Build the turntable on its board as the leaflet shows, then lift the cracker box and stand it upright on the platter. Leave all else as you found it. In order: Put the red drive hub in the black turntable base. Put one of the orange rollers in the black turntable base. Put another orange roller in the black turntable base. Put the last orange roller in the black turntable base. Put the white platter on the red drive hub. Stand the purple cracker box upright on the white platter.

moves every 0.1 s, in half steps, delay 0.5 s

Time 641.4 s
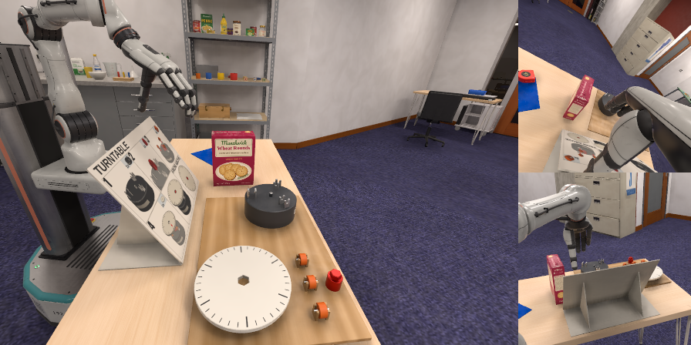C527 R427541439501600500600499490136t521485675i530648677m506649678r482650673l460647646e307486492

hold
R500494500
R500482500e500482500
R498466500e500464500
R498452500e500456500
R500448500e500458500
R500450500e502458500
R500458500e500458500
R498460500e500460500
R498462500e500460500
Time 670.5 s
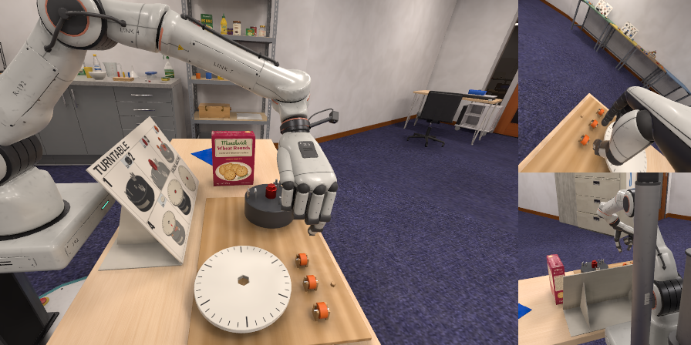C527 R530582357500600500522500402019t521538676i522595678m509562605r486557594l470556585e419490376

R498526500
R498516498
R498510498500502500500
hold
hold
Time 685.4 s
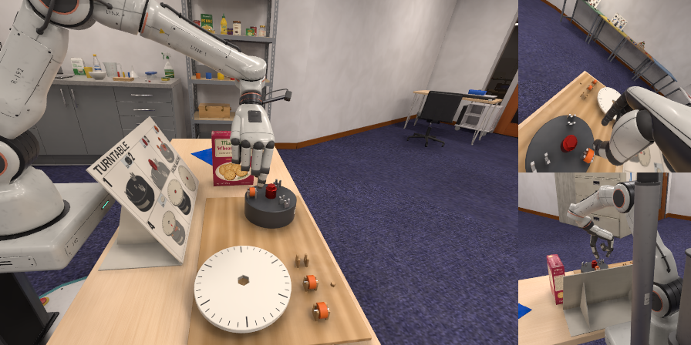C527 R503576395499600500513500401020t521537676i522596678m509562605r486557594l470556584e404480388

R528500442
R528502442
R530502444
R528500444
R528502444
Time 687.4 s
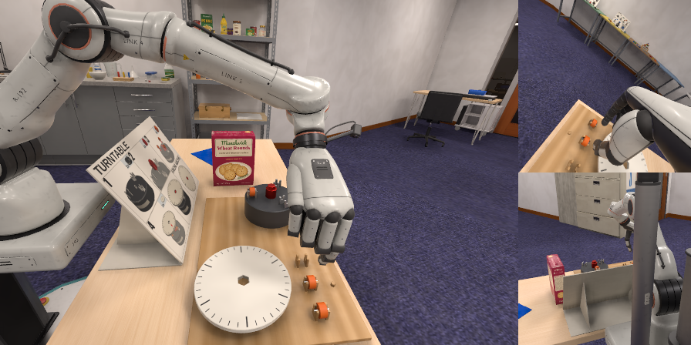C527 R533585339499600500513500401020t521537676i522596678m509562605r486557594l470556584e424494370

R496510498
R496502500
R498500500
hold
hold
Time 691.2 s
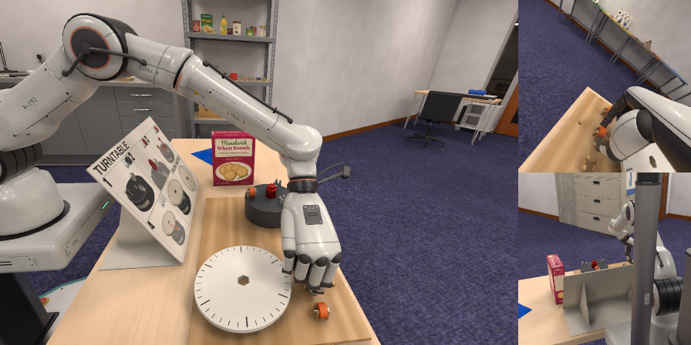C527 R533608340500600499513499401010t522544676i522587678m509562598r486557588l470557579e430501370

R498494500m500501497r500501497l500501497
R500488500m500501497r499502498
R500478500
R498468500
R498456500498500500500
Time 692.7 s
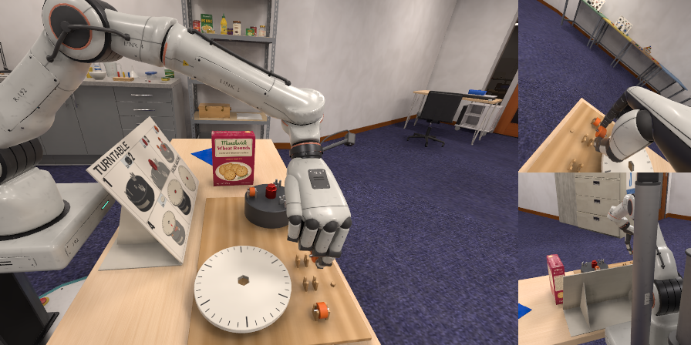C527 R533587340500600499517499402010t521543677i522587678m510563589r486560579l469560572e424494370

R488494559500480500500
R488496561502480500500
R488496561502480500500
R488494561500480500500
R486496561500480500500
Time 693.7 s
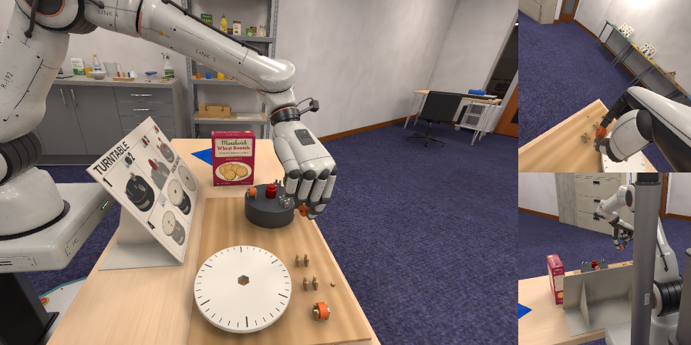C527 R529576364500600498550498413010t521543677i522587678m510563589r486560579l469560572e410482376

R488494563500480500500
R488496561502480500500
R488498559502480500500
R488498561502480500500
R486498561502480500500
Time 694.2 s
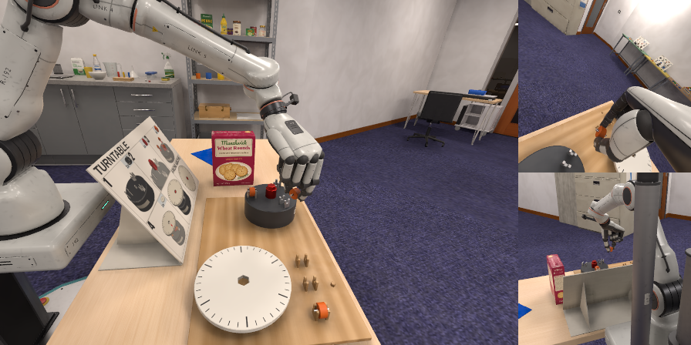C527 R526575381501600498565498424010t521543677i522587678m510563589r486560579l469560572e405479380

R488496559502480500500
R490494559502480500500
R490494557502480500500
R490496555502480500500
R489502551502482500500
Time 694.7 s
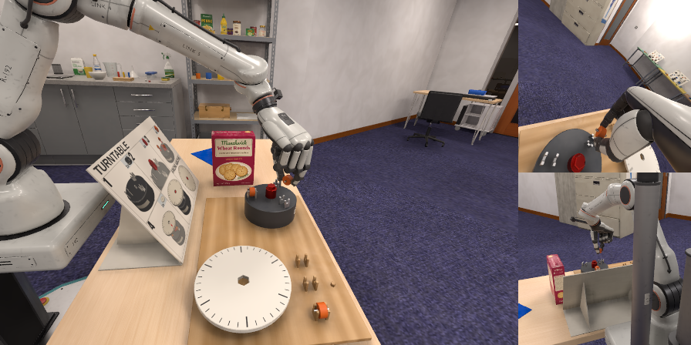C527 R523575398501600498578498438010t521543677i522587678m510563589r486560579l469560572e401478383

R491510547502484500500
R492522533500488500500
R493532516
R496534506502498500500
R500528500
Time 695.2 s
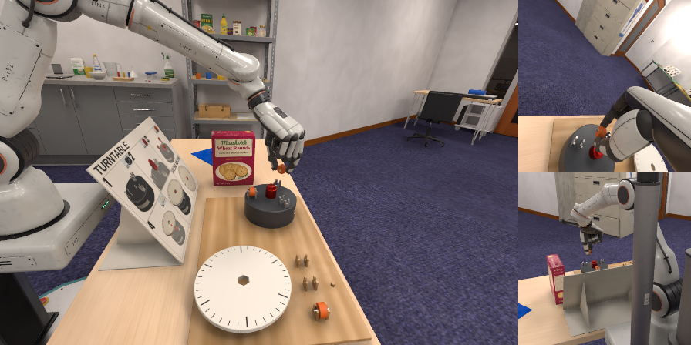C527 R520575414501600499589498454010t521543677i522587678m510563589r486560579l469560572e399477386

R500518498
R498510498
hold
hold
R498498498
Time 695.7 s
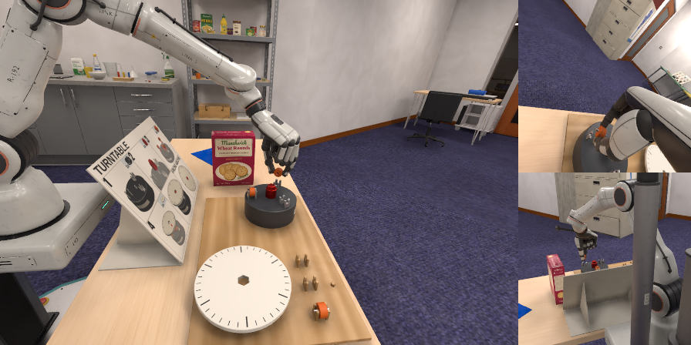C527 R519582421501600499592498461010t521543677i522587678m510563589r486560579l469560572e400478389

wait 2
R498500498
R496502496
R496504496
R498502498
R500500498
Rt501510497i501490497m500501500r500502500
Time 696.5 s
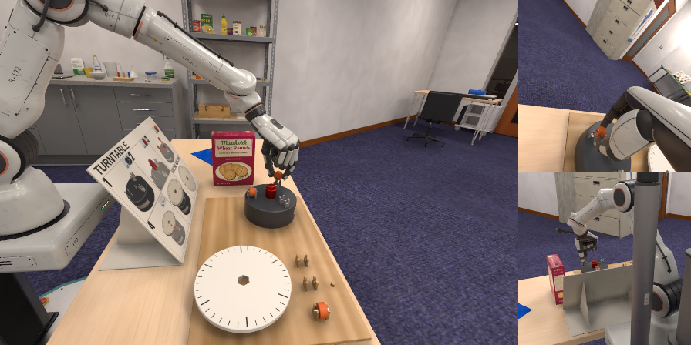C527 R519584421501600499592498461010t521543677i522587678m510563589r486560579l469560572e401479389

hold
hold
hold
hold
R498500498
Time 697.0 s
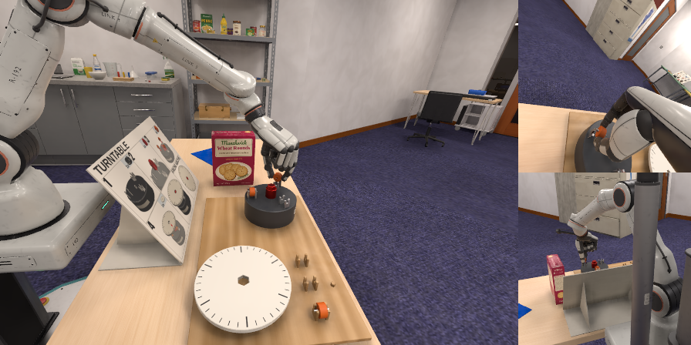C527 R519586421501600499592498461010t521543677i522587678m510563589r486560579l469560572e401479389

R498502498
R498502498
R498502500
R498504500
R498504498
R498504498
R498506498
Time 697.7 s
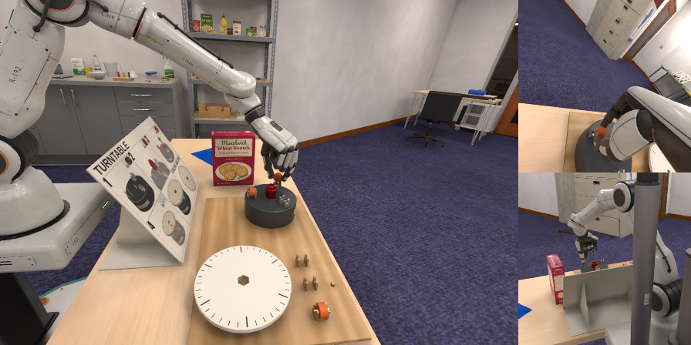C527 R519586421501600499592498461011t521543676i522587678m510564589r486561580l469560572e401479389

R498506498
R498504498
R498504498
R500506498
R500506498
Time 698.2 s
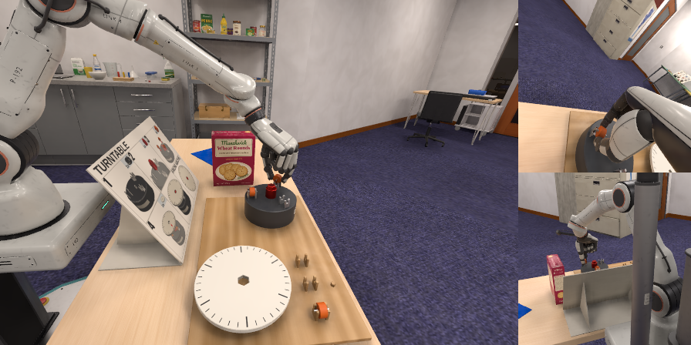C527 R519587421501600499592498461011t521543676i522587678m510564589r486561580l469560572e402479389

R498504498
R498502498
R498502498
R498504498
R498504498
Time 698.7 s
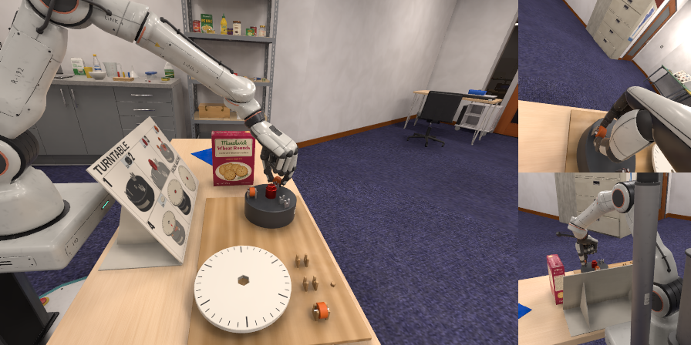C527 R519590421501600499592499461011t521543676i522587678m510564589r486561580l469560572e402480390

hold
hold
Rt501507498i501493498
Rt500502499i500498499
Rt500499500i500501500
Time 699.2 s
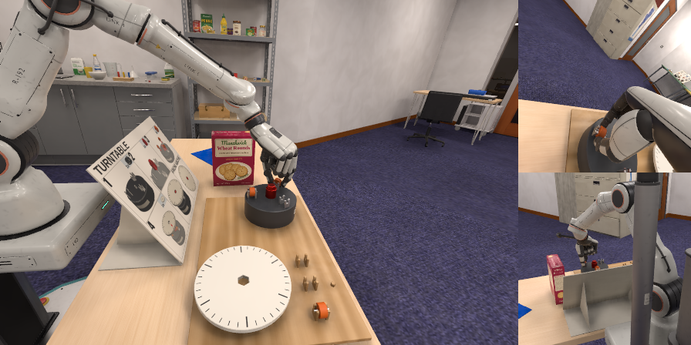C527 R519591421501600499592498461011t521543676i522587678m510564589r486561580l469560572e403480390

Rt500499500i500501500
Rt500498500i500501500
Rt500497500i499502500
Rt500495500i499506500m500499502r500499502l500499502
Rm500500503r500500505
Rt500499501i500504500m499498510r500497508l501497507
Rm499499506r500499504l501498504
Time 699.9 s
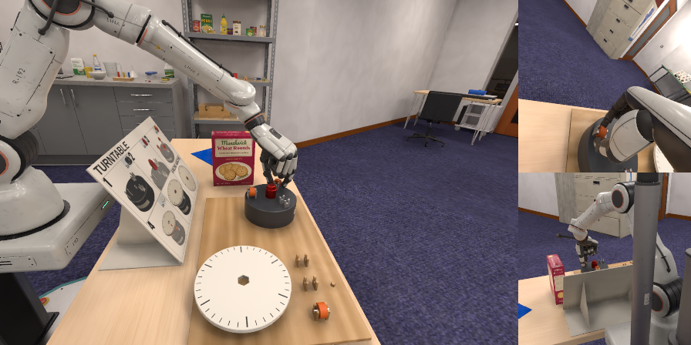C527 R518592421501600499592498461013t521542676i522589678m510564589r486561580l469560572e403480390

Rm499499510r500496506l501498508
Rm500500507r500497505
Rm500500507l501499506
Rr500500503
Rm500500502r500501502
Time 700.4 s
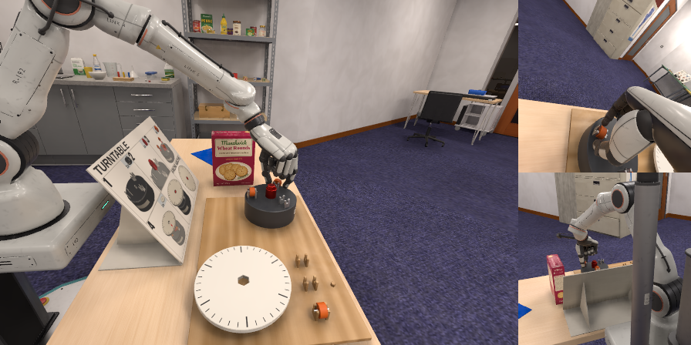C527 R518592421501600499592498461020t521537677i521596678m509562595r486559586l469557577e403480390

Rr500501502
R498494498
R498488498
R500478498
R500466498
R500454496
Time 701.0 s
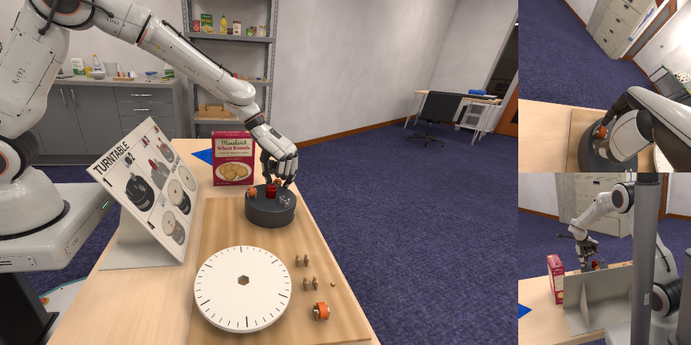C527 R518592421501600499592498461019t521538677i521596678m509561605r486557593l470555585e403480390

R498448494
R499450488500502500500
R501454480500506500500
R506472464500510502500
R509486447500514500500
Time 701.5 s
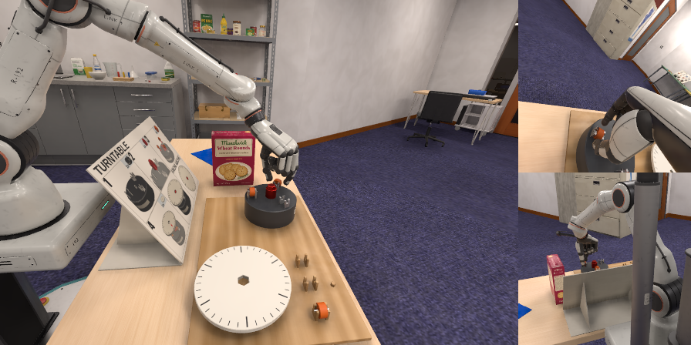C527 R519587421501600499592498461019t521538677i521596678m509561605r486557594l470555585e402479389

R510498437500516500500
R510500435500518500500
R510500433500518500500
R509498431500518500500
R508498433500518500500
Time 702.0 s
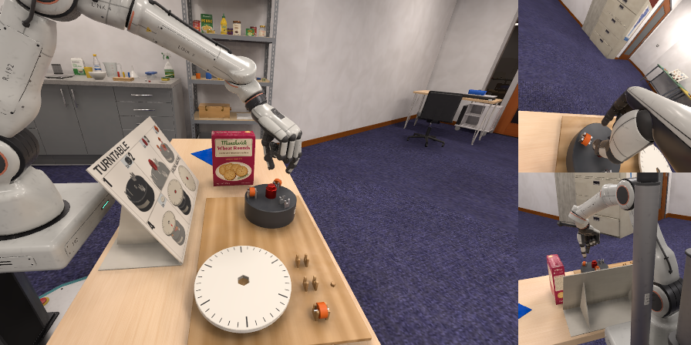C527 R519576416501600499590498457019t521538677i521596678m509561605r486557594l470555585e398477387

R508498435498518500500
R506500433498518500500
R506500433498518500500
R508500433498518500500
R510500437500518500500
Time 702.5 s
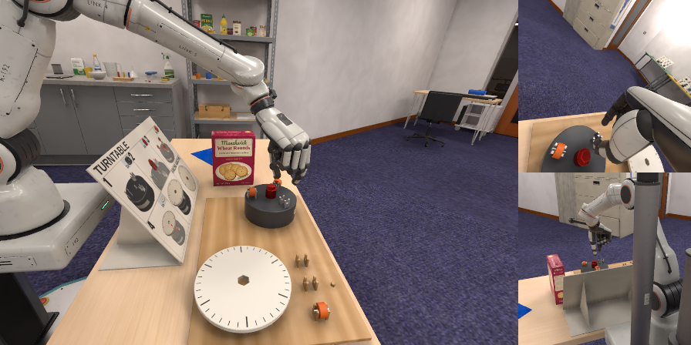C527 R522576399501600500582499442019t521538677i521596678m509561605r486557594l470555585e400477383

R510502435500518500500
R510502435498518498500
R512500435498518498500
R512500437498518500500
R510502437500518500500
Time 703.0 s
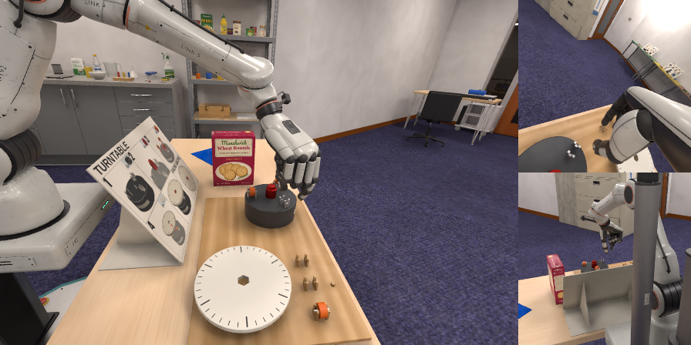C527 R525576381500600499571499429019t521538677i521596678m509561605r486557594l470555585e403478379

R508504435500518500500
R508502435498516500500
R510500435498518500500
R510500435498518500500
R508500435500518500500
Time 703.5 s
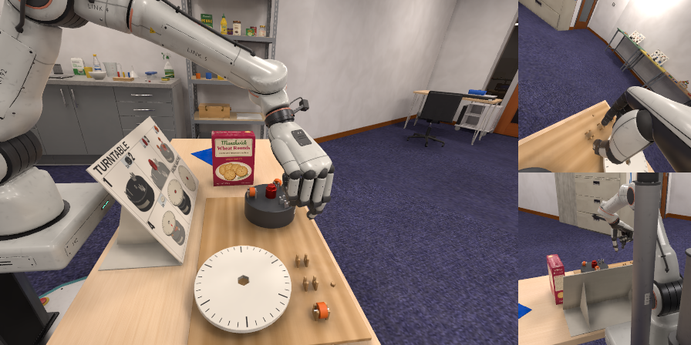C527 R528577363500600499557499418019t521538677i521596678m509561605r486557594l470555585e408480375

R508500435500518498500
R510500437498518498500
R510500437498518500500
R508502437498516500500
R505514450500516500500
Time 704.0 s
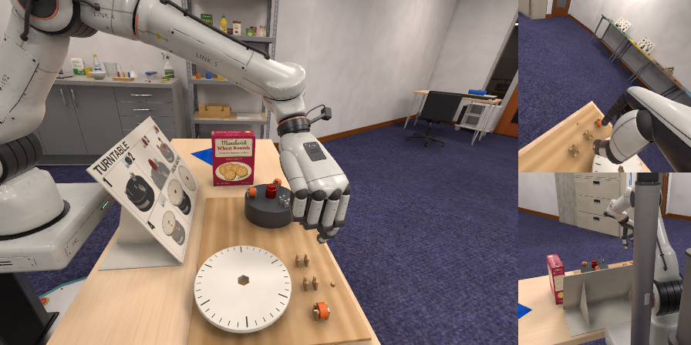C527 R531578346500600500543500410019t521538677i521596678m509561605r486557594l470555585e414484370

R504530464500516500500
R505546482498514500500
R501556492498512498500
R498558500498510498500
R496552502500508500500
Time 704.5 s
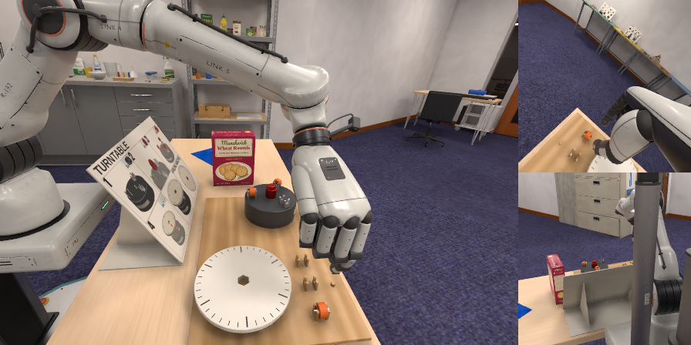C527 R534578328500600500527500404019t521538677i521596678m509561605r486557594l470555585e420490365

R498544500500504500500
R498532498
R498520498
R498512500
R498506500
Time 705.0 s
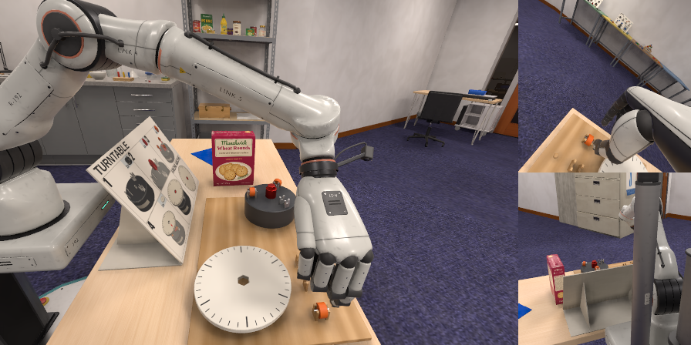C527 R535591323500600500514500401019t521538677i521596678m509561605r486557594l470555585e427497363

hold
hold
hold
hold
hold
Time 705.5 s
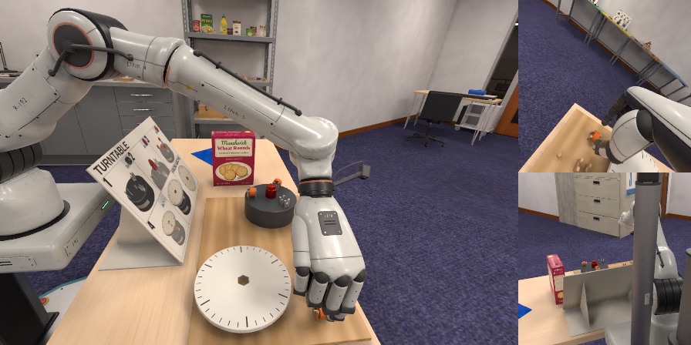C527 R535600323500600500513500401019t521538677i521596678m509561605r486557594l470555585e429501363

R498500500
R498506500
R498510500
R500512500
R500514500
R498518500
R496518500
R496514500
R498510500
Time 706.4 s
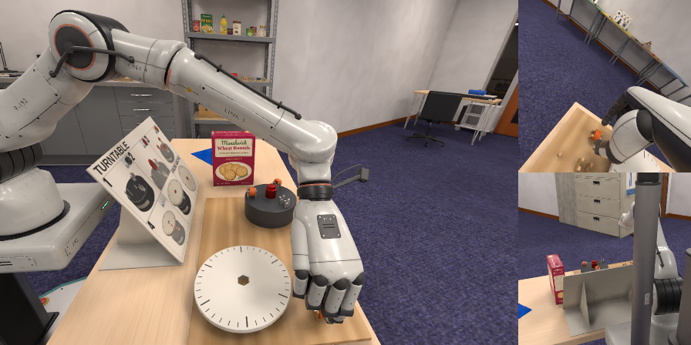C527 R535602323500600500513500401019t521538677i521596678m509561605r486557594l470555585e429501363

R500506500
hold
R498498500
hold
hold
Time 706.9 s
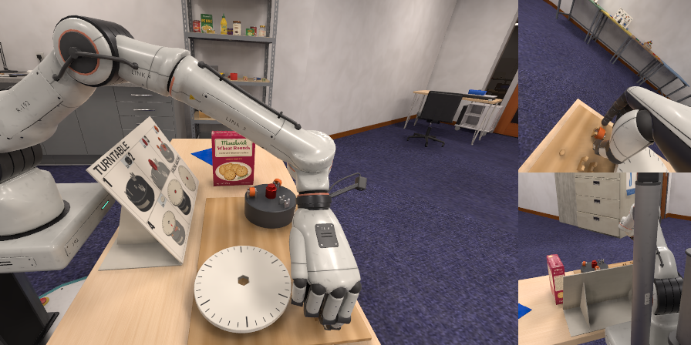C527 R535606323500600500513500401019t521538677i521596678m509561605r486557594l470555585e431503363

hold
Rt500506500i500493500
hold
Rt500506500i500493500
Rt500501500i501493500
Ri501493499
Rt501505498i501495498
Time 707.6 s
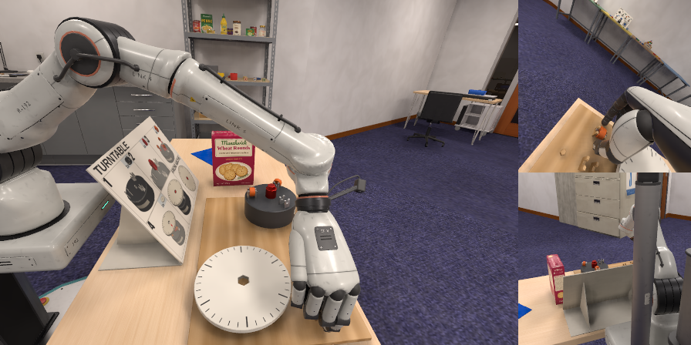C527 R535608323500600500513500401019t521538677i521596678m509561605r486557594l470555585e431503363

Rt501511497i501493497m500500497r500500497l500501497
Rt501514496i501491497m500499495r500500496l501500496
Rr500500496l501501496
Rt501512497m500500495r500500496l501501496
Rm500500495r500500496l501501496
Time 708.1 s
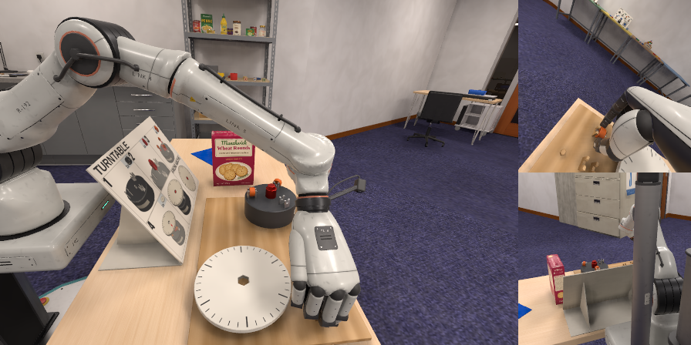C527 R535607323500600500513500401011t521541677i522587679m509561605r486557594l470555585e431503363

Rt501511498r500501496
Rm500500496r500501496l500501497
Rm500500496r500501496l500501497
hold
R498496500m500501496r499501497l500501497
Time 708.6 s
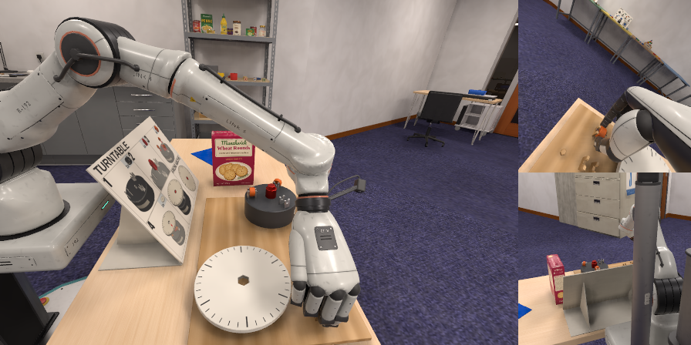C527 R535608323500600500513500401009t521544676i522588678m509561599r486557588l470557579e431503363

R498492500
R500484500
R500474500i502489497m500502498r500502498l500501499
R500464500
R498454500
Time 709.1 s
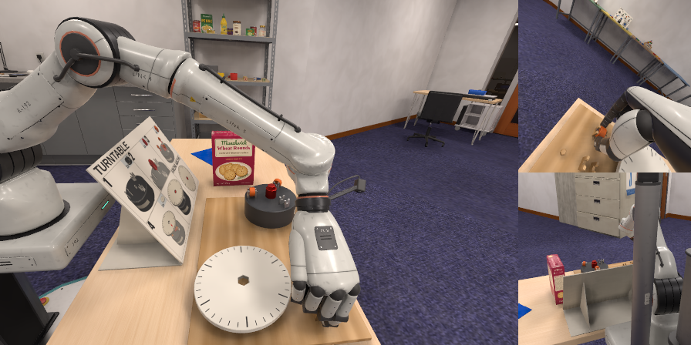C527 R535608323500600500513500401009t521544677i522588678m510561593r486558582l470558575e431503363

R498446502498498500500
R498438502498494500500
R498436502500486500500
R498436500500480500500
R498440500500476500500
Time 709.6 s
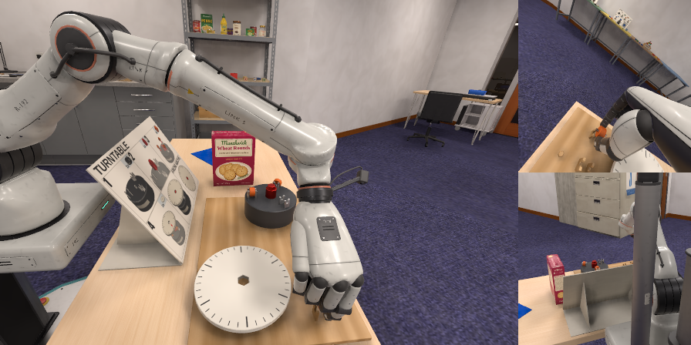C527 R535601323500600499513499401010t521544677i522588678m510564589r486560580l469560572e430501363

R496444504502472500500
R495456512502472500500
R491470523500472500500
R492486531500472500500
R492492535500472498500
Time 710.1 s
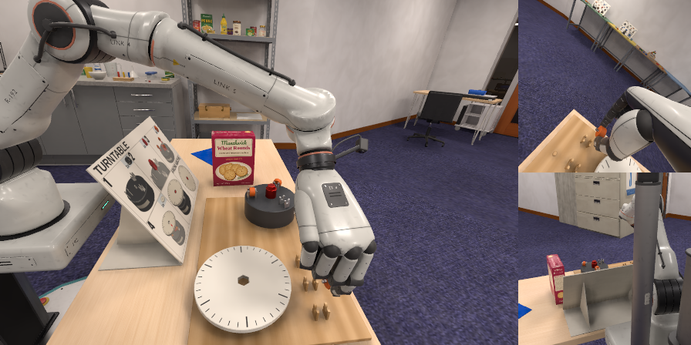C527 R535585323500600498525498403010t521544677i522588678m510564589r486560579l469560572e424494363

R491496539500472498500
R491496539502474500500
R491498539502472500500
R492496537502472500500
R493494539502472500500
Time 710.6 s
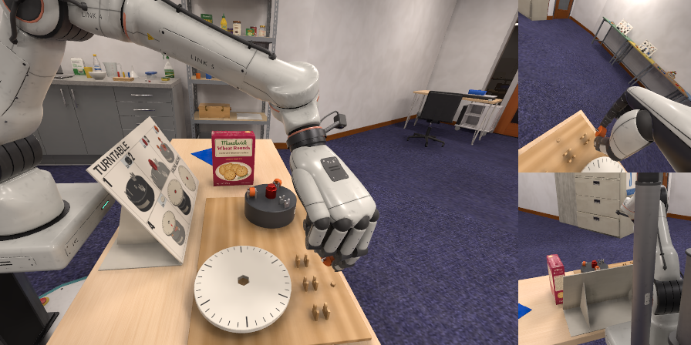C527 R534577329500600499550499413010t521544677i522588678m510564589r486560579l469560572e415486364

R493494539500472498500
R491496539500472498500
R491496539502472500500
R492496537502474500500
R493496539502474500500
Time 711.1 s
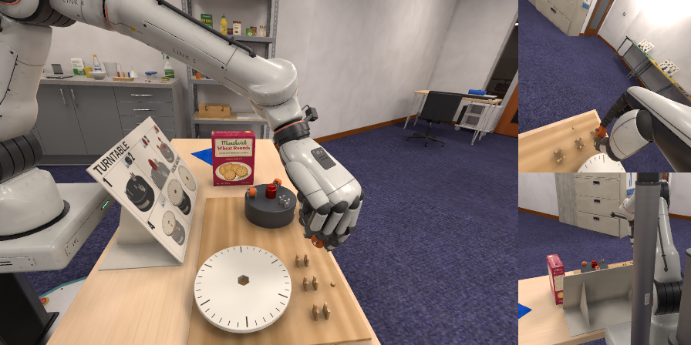C527 R532576339500600499571499430010t521544677i522588678m510564589r486560579l469560572e408480366

R493496539502472500500
R492496537502472500500
R492498537502472500500
R490500537502472500500
R490498537502472500500
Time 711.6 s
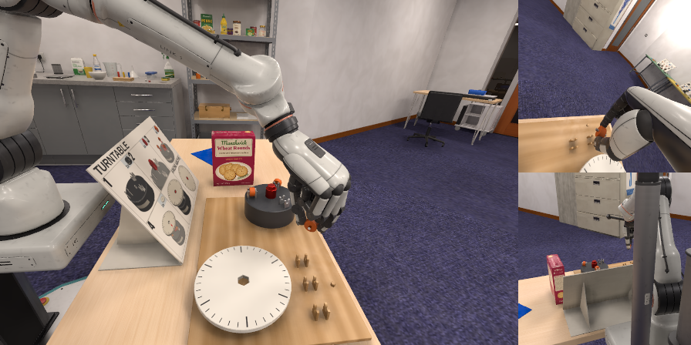C527 R530576350501600498587498451010t521544677i522588678m510564589r486560579l469560572e402477367

R492496537502472500500
R491496539502472500500
R491498539504472500500
R491498539504472500500
R492496537502472500500
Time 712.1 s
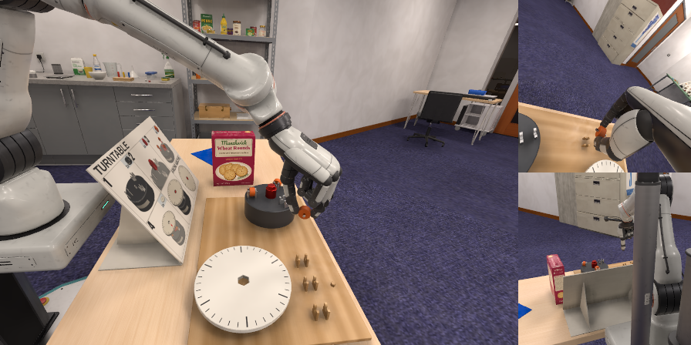C527 R528576360501600498597499476010t521544677i522588678m510564589r486560579l469560572e399475367

R492496537502472500500
R493496539502472500500
R491496539504472500500
R491496539504472502500
R493496539502472502500
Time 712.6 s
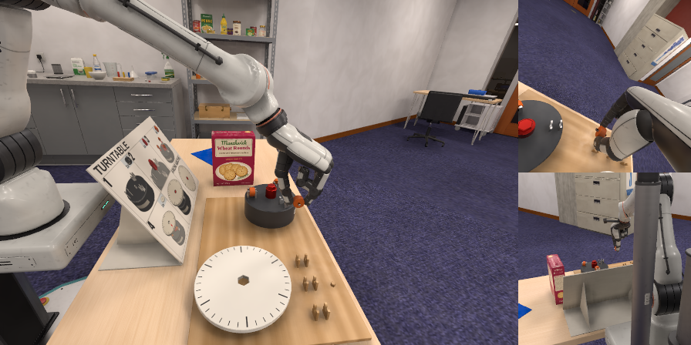C527 R527575371501600499600499503010t521544677i522588678m510564589r486560579l469560572e397474368

R493496541502472500500t502511497i501489497r499501500
R491498541502472500500
R491500539502472502500
R492502537502474502500
R492504533502476500500
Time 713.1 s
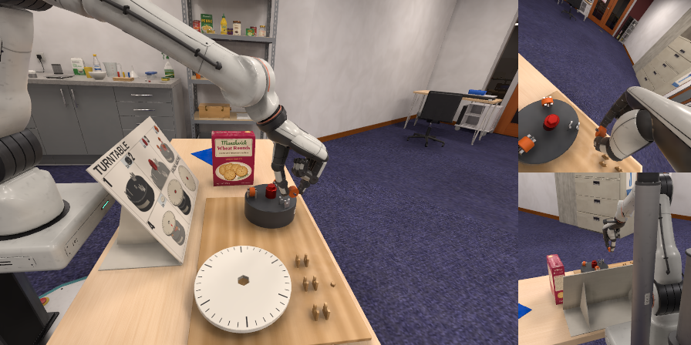C527 R525575381501600499595499530010t521544677i522588678m510564589r486560579l469560572e398474368

R494514526502482500500
R495528516502490502500
R496534506502494502500
R498530502
R498522498
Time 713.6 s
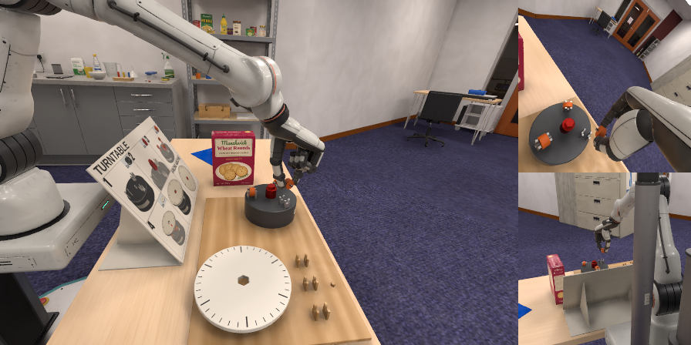C527 R523575392502600499584499554010t522544677i522588678m510564589r485561580l469560572e400476369

R498516498
R498508500
hold
hold
hold
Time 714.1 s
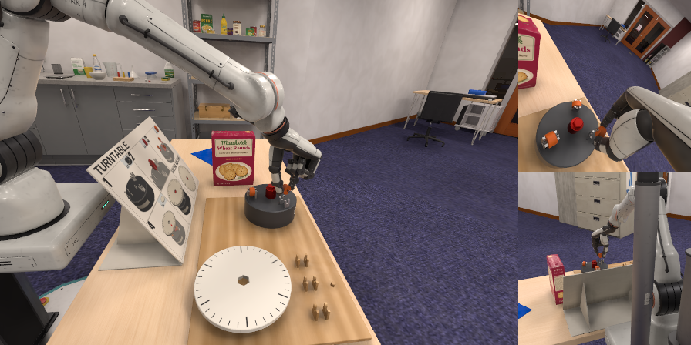C527 R522583395501600500580499560010t522544677i522588678m510564589r485561580l469560572e404478370

R500498496500498500500
R500500496500496500500
R498502496502496500500
R498502496
R498500498500498500500
hold
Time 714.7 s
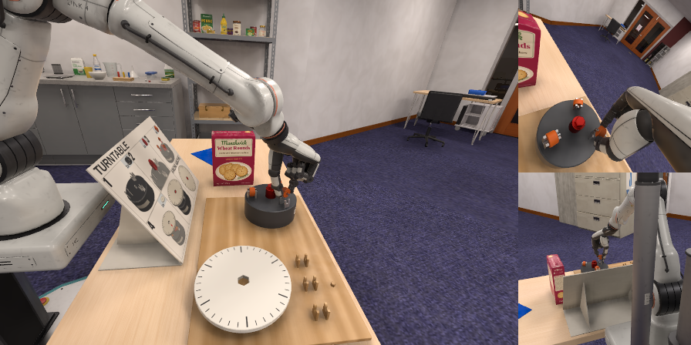C527 R522585395501600500580499560010t522544677i522588678m510564589r485561580l469560572e405478370

hold
hold
hold
hold
R498500498
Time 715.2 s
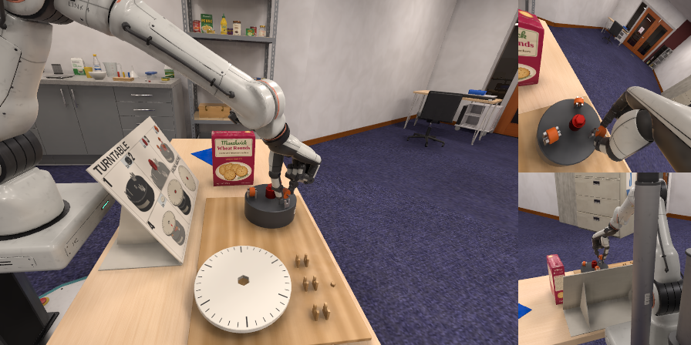C527 R522585395501600501578499562010t522544677i522588678m510564589r485561580l469560572e406479369

R498502498
R498502498
R498502498
R498502498
R498504500
R498504500
R498506498t500510497
R498506498
R498504500
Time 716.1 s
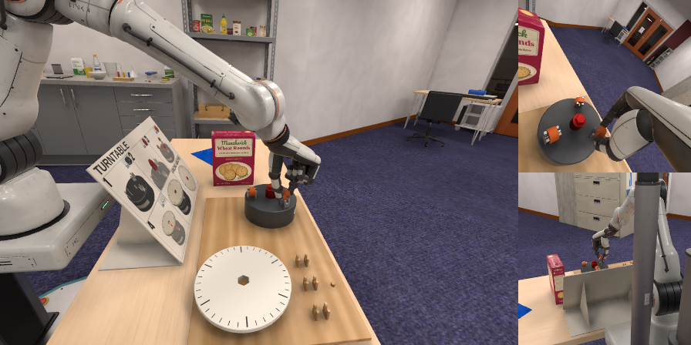C527 R522586395501600501578499562010t522544677i522588678m510564589r485561580l469560572e406479369

R500504500
R500504500
R498506498
R498506498
R500506498
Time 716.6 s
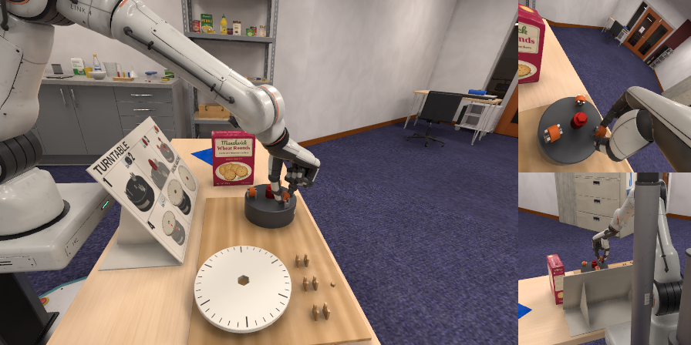C527 R522588395501600501578499562010t522544677i522588678m510564589r485561580l469560572e407480369

R500504498
R498504498
R498502498
R500502498
hold
